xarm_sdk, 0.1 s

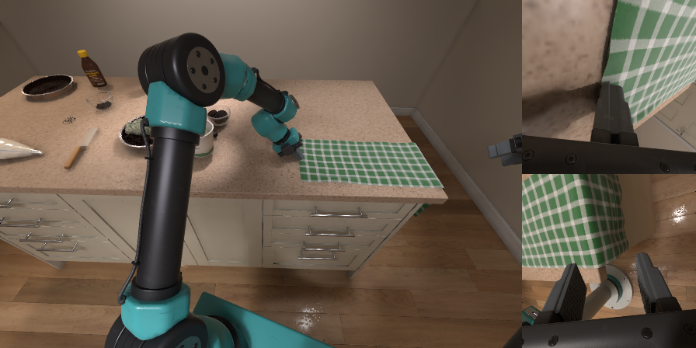R 747 -477 1041, 25 49 -84, 26 -87 -43, 55. L 662 104 932, 20 -62 -76, 22 -73 65, 0. Camera 44 27 1500, 63 23 -74, 35 -94 0
right.set_servo_cartesian([746.8, -477.0, 1041.4, -153.0, -20.2, 7.0])
right.set_gripper_position(500)
left.set_servo_cartesian([662.0, 104.0, 932.3, 139.5, -0.4, 17.1])
left.set_gripper_position(0)

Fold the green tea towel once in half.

right.set_servo_cartesian([747.1, -476.6, 1041.3, -152.9, -20.3, 6.9])
left.set_servo_cartesian([656.8, 118.3, 922.9, 144.5, -0.1, 17.1])
